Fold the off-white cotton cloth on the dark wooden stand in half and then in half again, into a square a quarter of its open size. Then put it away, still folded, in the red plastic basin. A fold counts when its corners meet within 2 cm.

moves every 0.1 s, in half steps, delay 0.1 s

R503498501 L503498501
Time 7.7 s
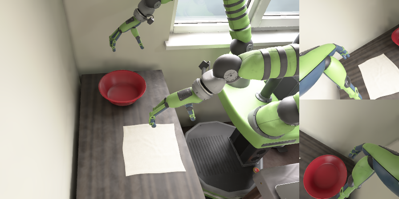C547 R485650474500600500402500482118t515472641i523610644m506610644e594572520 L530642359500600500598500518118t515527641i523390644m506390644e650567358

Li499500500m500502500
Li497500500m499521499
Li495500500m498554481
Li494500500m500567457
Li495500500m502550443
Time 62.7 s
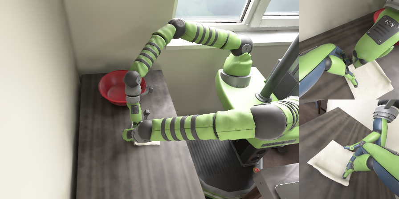C547 R499718405499600508511508401007t516525647i515559644m506533582e544636502 L502716388532587537595470489037t516496646i515422644m507467582e590614341

Rm500500499 L501502502
L501502502
hold
Rt499499500 Li500499500
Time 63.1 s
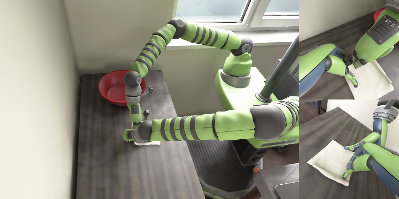C547 R499718405499600508511508401007t516524647i515559644m506533582e544636502 L502716388532587537595470489036t516496646i515423644m507467582e590614341

hold
L503500501
hold
Li500498500
R501500502
R501502502 L503500501
R501504502 L503502501
hold
R503502501
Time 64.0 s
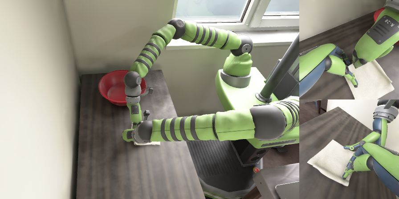C547 R499718405499600508511508401007t516524647i515559644m506533582e544636502 L502716388532587537595471489037t516496646i515422643m507467582e590614341

Rt498499500 Li500497501
Li499497501
hold
Rt498499500
Rt498498500
R502500504501502502500i500501500
R501500508503506501500t498498500
R501502513503510501500 L503500501
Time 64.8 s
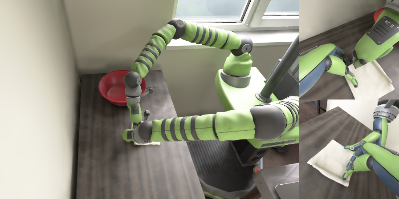C547 R499719405499600508510508401008t515523647i515559644m506533582e544635502 L502716388531587537595471489037t516496646i515422644m507467582e590614341

R502502516500514500500i499500500 Li500496501
R501502519500516500500
R502500521500516500500t498498500
R500502522500516500500 L501502502i499497500
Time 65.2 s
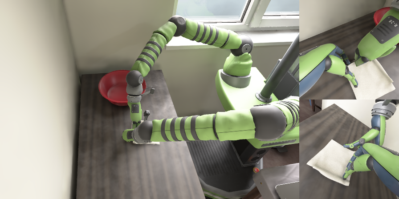C547 R499719407500600509501509400008t515523647i515559644m506533582e545632504 L502716388531587537595471489037t516496646i515422644m507467582e590614341

R500502522500516500500
R501502519500514500500
R502502514500512500500t498498499 L503500501
R501502513
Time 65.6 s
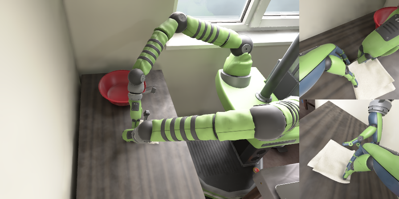C547 R499719410500600508493508401008t515523647i515559644m506533582e546629507 L502716388532587537595471489037t516496646i515422644m507467582e590614341

Li499496501
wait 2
Ri500499500
R500502504502504499500t498497500 Li500496500
R500502506504510498500i501499500
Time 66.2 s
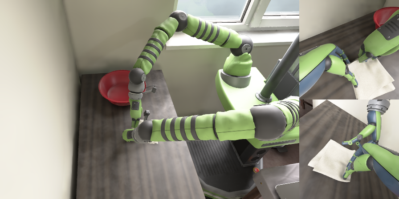C547 R499719411500600508492508401007t515524646i515559644m506533581e546628507 L502716388532587537595471488037t516496646i515422644m507467582e590614341

R500502511506514500500
R501502513506516500500t499497500
R501502513504516500500
R501502513504514498500
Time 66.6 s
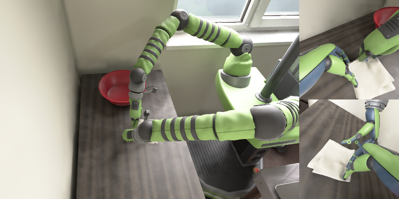C547 R499719412502599511484511402009t515522647i516559644m506533582e547624506 L502716388532587537595471488037t516496646i515421644m507467582e590614341

R502502510504510498500 Li499497500
R501502508502506499500t499500500
Rt500502500i500498499 Li499498501
Rt500506500i500495498m500501497
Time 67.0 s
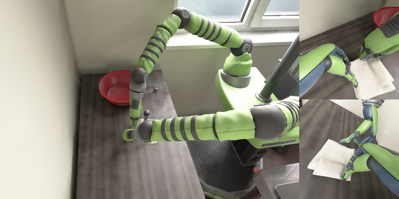C547 R499719413503599511479512403009t515522647i516559644m506533582e548623505 L502716388532587537595471488037t516496646i515421643m507467582e590614341

Rt500506500i500494498m501500496
Ri500496499m501500496
Ri500499500m500500496
Ri500500501m500500496
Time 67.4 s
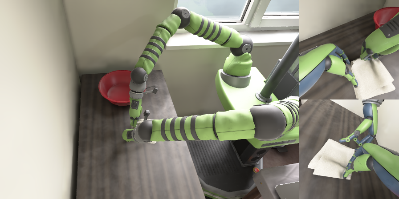C547 R499719413503599512478512403002t516527647i516554643m506533578e548623505 L502716388531587537595471488037t516496646i515422644m507467582e590614341

Rt499501500m500500496 Li500497500
R503498501t499500500 L502500499
R503484501t499499500i499502501m500500498 L502484499
R503468501t499497500i499504501m500500501 L499466498
R510456502500498500500t499495500i499506501m500500503 L500450496
R519458505498492501500 L502444490i500502500
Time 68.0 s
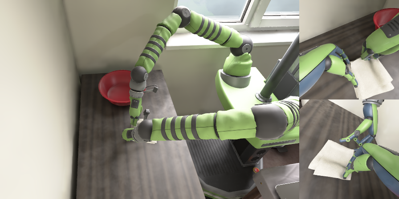C547 R500715413503599512478512403006t516525647i515558644m506533580e549621506 L502712387532587537595470489038t516496646i515419644m507467582e591612341

R534470509496484502500i500503500 L506450484496508506500
R547484515494476502500 L511460480492516512500
R552490515494472502500 L517468473488522518500i500501500
R547496515496476502500m500501501 L523472467485526521500
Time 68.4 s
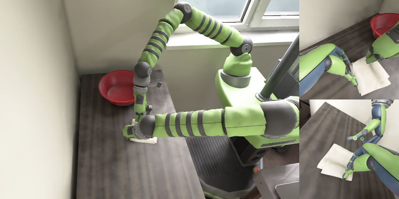C547 R505711415501600510488510401009t516523647i515560644m506533581e550618510 L503706384530590533595474484037t516496646i515421644m507467582e594609340

R532498508497484499500t499499499 L525474461486526523500
R517498504 L527474461486528523500
L527476461485528521500
Rt499497499 L527474461483528522500
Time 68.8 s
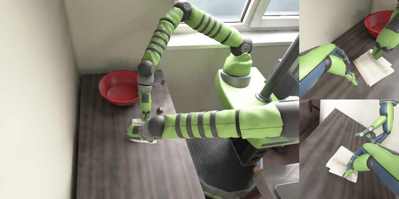C547 R510711416500600508497508400008t516525647i515561644m506534582e550618515 L507701376520596519594486469037t516496646i515421644m507467582e603603335

L528476462485528521500
L527476461485528521500
Rm500500501 L527476461485528521500
L527476461485526521500
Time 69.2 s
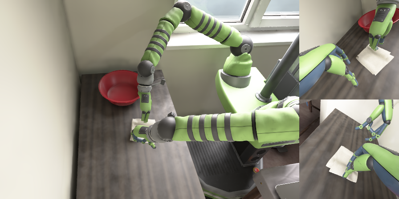C547 R510711416500600508497508400008t516525647i515561644m506534582e550619515 L510698369511599509590494456037t516496646i515421644m507467582e609601332

L525480466488522518500
Rt500496498 L521484474491518515500
L513490484493512509500
hold
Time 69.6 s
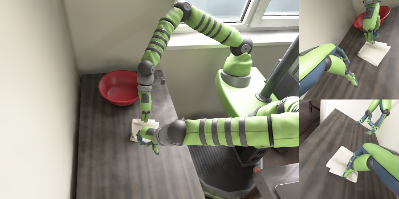C547 R510711416500600508497508400006t517526646i515561644m506533582e550619514 L514695363501600501583500445037t516496646i515421644m507467582e617599327

hold
hold
R501500502
R502510504500504500500
R502518506500508500500
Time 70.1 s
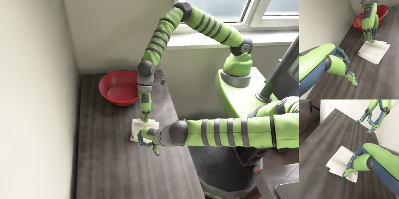C547 R510712416500600508497508400005t517527646i515561644m506533582e550619514 L514695363500600500583500444037t516496646i515421644m507467582e618599327

R502522506
R502524506
R502520504
R503516503
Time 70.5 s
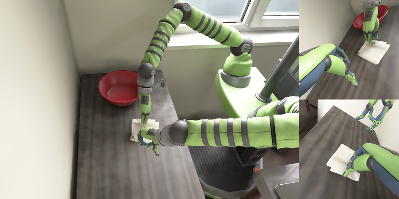C547 R510716417501600508494508401005t517527646i515561644m506533582e549619514 L514695363500600500583500444037t516496646i515421644m507467582e618599327

R503508501t498494499
R503506501
R501504502m500500499
R501504502
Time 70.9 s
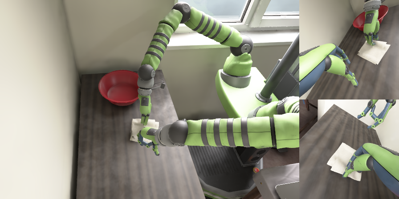C547 R510717417501600508494509401007t517525647i515561644m506533582e549620514 L514695363500600500583500444037t516496646i515421644m507467582e618599327

R501502502
Rt498496500
hold
hold
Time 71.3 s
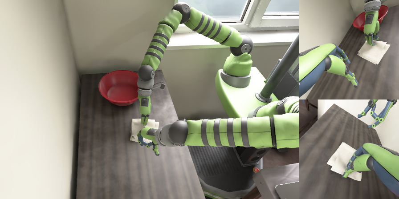C547 R510718417501600508494508401008t516524647i515561644m506533581e549620514 L514695363500600500583500444037t516496646i515421644m507467582e618599327

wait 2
R503500501
R503502501
hold
R501502502
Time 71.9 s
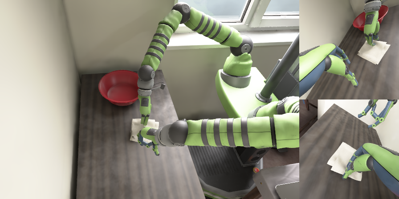C547 R510718417501600508494508401010t516522647i515561644m506533581e549621514 L514695363500600500583500444037t516496646i515421644m507467582e618599327

hold
R501502502
hold
hold
hold
R501502502
hold
hold
Ri500501501
R503504501
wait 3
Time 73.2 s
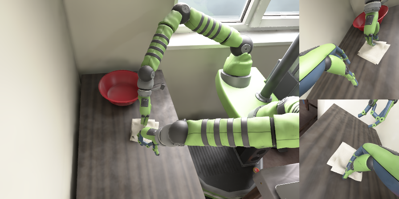C547 R510719416501600508494508401009t516522647i515559643m506533581e549621514 L514695363500600500583500444037t516496646i515421644m507467582e618599327

Rt499505500i499497501
R502502499
R501504497t499505500i500496501
R500504496t499505500i500494500
R500504496i500494500
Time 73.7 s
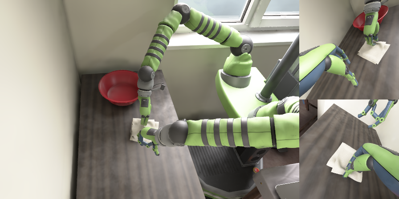C547 R510719416501600508494508401003t516526647i515555644m506533581e549621513 L514695363500600500583500444037t516496646i515421644m507467582e618599327

R502504495t499504500i500495500
R502504495t499504499i500495500
R502504495i500495500
Ri500495500
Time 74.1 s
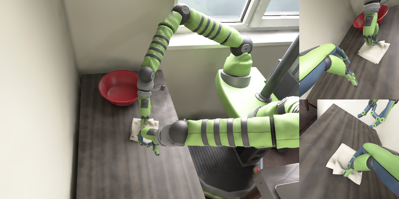C547 R510719414501600508494508401000t516528646i515549644m506534581e549621512 L514695363500600500583500444037t516496646i515421644m507467582e618599327

R502504499t499505500i500495500
Rt499503500i500497499
Rt499510500i501492496m501500497
Rt500517499i502487493m501500496
Rt500519498i503484492m500500496
Rm500500496
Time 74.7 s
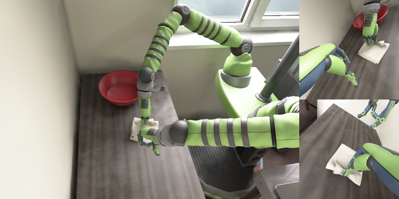C547 R510719414501600508494508401000t516530646i515546644m507535580e548622511 L514695363500600500583500444037t516496646i515421644m507467582e618599327

Rm500500496
Rm500500496
Rm500500496
hold
Rm500500496
R501498502
R503488501m501500496
R502480499m501500496
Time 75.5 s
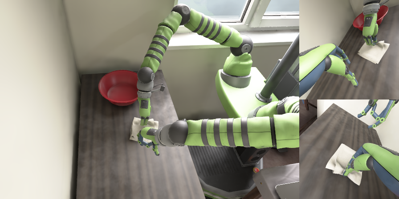C547 R510719414501600509494509401000t517530646i516546644m506535575e549621511 L514695363500600500583500444037t516496646i515421644m507467582e618599327

R503470497
R503466497m500500496
R502472499
hold
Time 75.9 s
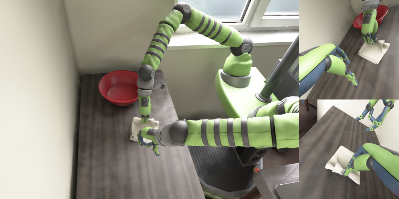C547 R510714413501600508494508401000t517530646i516546644m506535574e550619511 L514695363500600500583500444037t516496646i515421644m507467582e618599327

Rm500500496
hold
hold
Rm501500496
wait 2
Rm500500496
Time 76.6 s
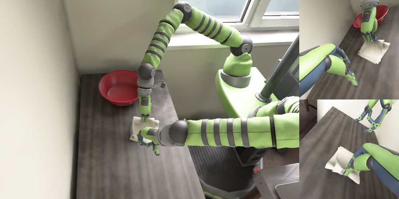C547 R510713413501600508494508401000t517530646i516546644m506535570e550619511 L514695363500600500583500444037t516496646i515421644m507467582e618599327

hold
hold
Rm501501496
hold
hold
Rm500501497
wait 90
R500476500499504503500
R496450500499510503500
R494424500498514501500
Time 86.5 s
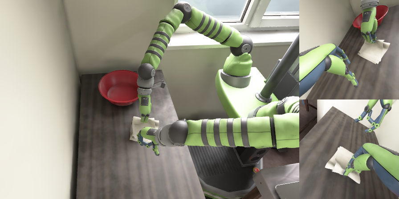C547 R509712413500600508492508401000t516531646i516546644m506536568e551616512 L514695363500600500583500444037t516496646i515421644m507467582e618599327

R490412502498516501500
R491408504498516501500
R490408506498516501500
R490420513498524501500
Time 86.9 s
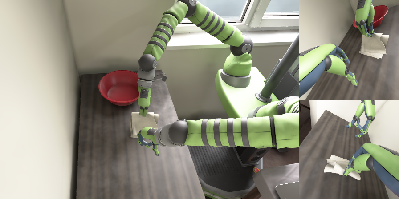C547 R508697413500600507483507402000t516531646i516546644m506536568e556607512 L514695363500600500583500444037t516496646i515421644m507467582e618599327

R491430515498532501500
R492438516498538501500
R492440516499538503500
R491440519499540503500
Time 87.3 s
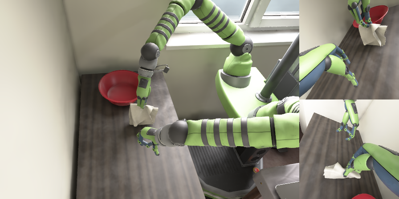C547 R506685415501600506465506406000t516531646i516546644m506536568e563597512 L514695363500600500583500444037t516496646i515421644m507467582e618599327

R490440522499540503500
R487442527499540503500
R484448528497540503500
R479454533497540503500e536464498
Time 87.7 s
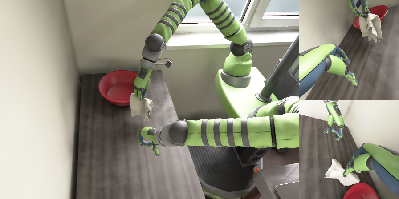C547 R504676419501600505444505417000t516531646i516547644m506536568e571588511 L514695363500600500583500444037t516496646i515421644m507467582e618599327

R475458539499540503500
R461464553498540501500
R449468565498540501500
R434480580499540503500
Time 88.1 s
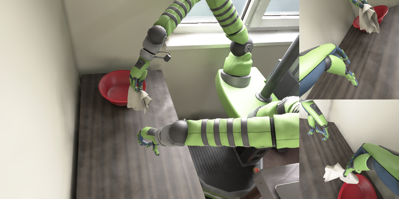C547 R498669426501600503426503433000t517531646i516547644m506536568e576583511 L514695363500600500583500444037t516496646i515421644m507467582e618599327

R427490585499540503500
R424498588499540503500
R424502588499540503500
R427506585499538503500
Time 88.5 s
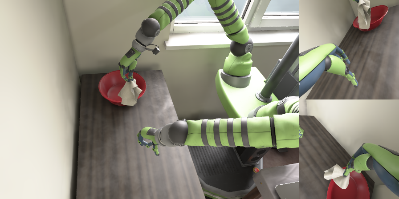C547 R485667440501600502412502453000t517531646i516547644m506536568e576583512 L514695363500600500583500444037t516496646i515421644m507467582e618599327

R431510579499536503500
R436516575499532503500
R440524569499528503500
R448528561499522503500
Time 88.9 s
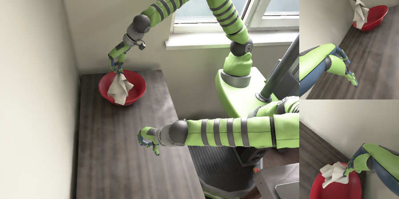C547 R473670453501600501404501472000t517531646i516547644m506536568e573586512 L514695363500600500583500444037t516496646i515421644m507467582e618599327

R458526550499518503500
R475516532
R489508515501506502500
R500500504
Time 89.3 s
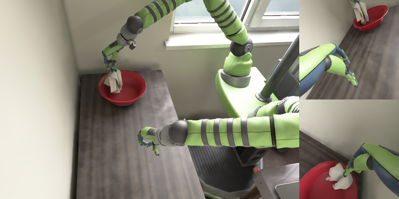C547 R466674461500600500402500481000t517531646i516547644m506536568e571588511 L514695363500600500583500444037t516496646i515421644m507467582e618599327

hold
hold
hold
hold
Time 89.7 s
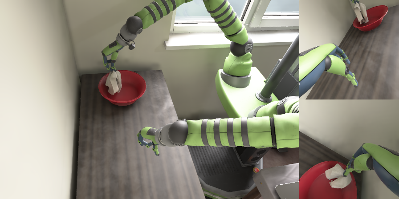C547 R466674461500600501402500482000t517531646i516547644m506536568e571588511 L514695363500600500583500444037t516496646i515421644m507467582e618599327

hold
hold
R501498502
hold
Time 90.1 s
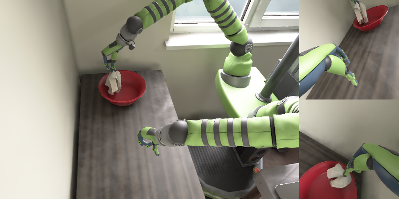C547 R466674461500600501402500482000t517531646i516547644m506536568e571588511 L514695363500600500583500444037t516496646i515421644m507467582e618599327

hold
hold
hold
hold
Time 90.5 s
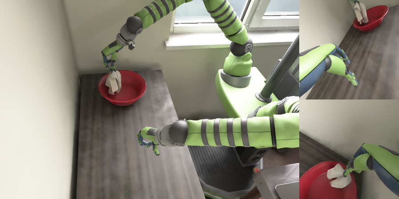C547 R466674461500600501402500482000t517531646i516547644m506536568e571588511 L514695363500600500583500444037t516496646i515421644m507467582e618599327

hold
hold
hold
hold
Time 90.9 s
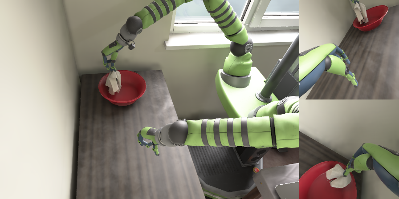C547 R466674461500600501402500482000t517531646i516547644m506536568e571588511 L514695363500600500583500444037t516496646i515421644m507467582e618599327

hold
hold
hold
hold
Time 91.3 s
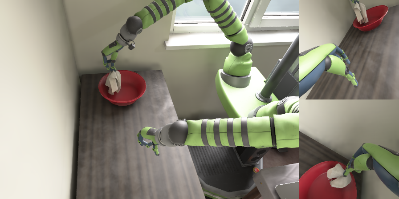C547 R466674461500600501402500482000t517531646i516547644m506536568e571588511 L514695363500600500583500444037t516496646i515421644m507467582e618599327

hold
hold
hold
R509476501
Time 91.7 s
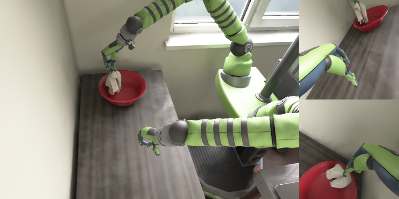C547 R466674461500600501402500482000t517531646i516547644m506536568e571588511 L514695363500600500583500444037t516496646i515421644m507467582e618599327

R513450501
R522422501
R527406502
R529396501
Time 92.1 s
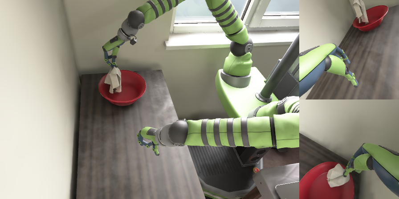C547 R469664461499600501402499482000t517531646i516547644m506536568e575584513 L514695363500600500583500444037t516496646i515421644m507467582e618599327

R529392501499500498500
R529394497
R534398488e525482509
R541412470
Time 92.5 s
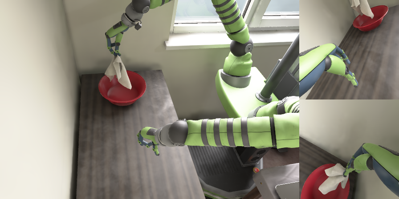C547 R473646460500600500402500482000t517531646i516547644m506536568e581580515 L514695363500600500583500444037t516496646i515421644m507467582e618599327

R548428449
R552454428
R553474415
R555490408
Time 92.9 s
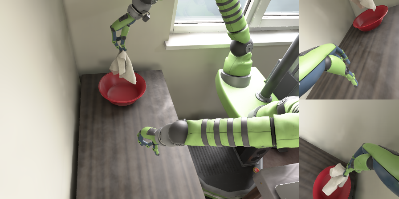C547 R480637451500600500402500482000t517531646i516547644m506536568e584577513 L514695363500600500583500444037t516496646i515421644m507467582e618599327

R554496406
R554500406
R555502408
R552508411
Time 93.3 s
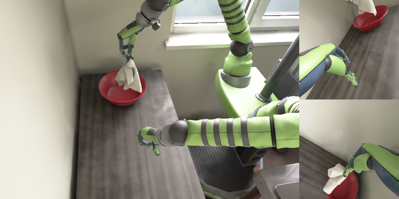C547 R491636433500600500402500482000t517531646i516547644m506536568e587576504 L514695363500600500583500444037t516496646i515421644m507467582e618599327

R548512417
R543520428
R539526438
R534530447
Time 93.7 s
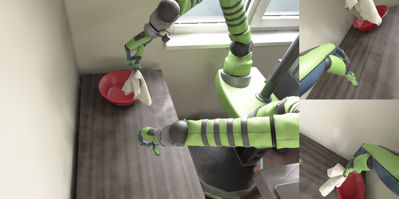C547 R498639420500600501402500482000t517531646i516547644m506536568e588576497 L514695363500600500583500444037t516496646i515421644m507467582e618599327

R531536450
R530540453
R529540455
R528538458
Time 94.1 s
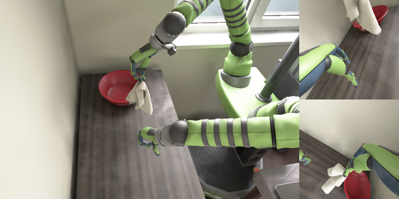C547 R503646411500600500402500482000t517531646i516547644m506536568e588576491 L514695362500600500583500444037t516496646i515421644m507467582e618599327

R524536464
R516522476
R509510490
hold
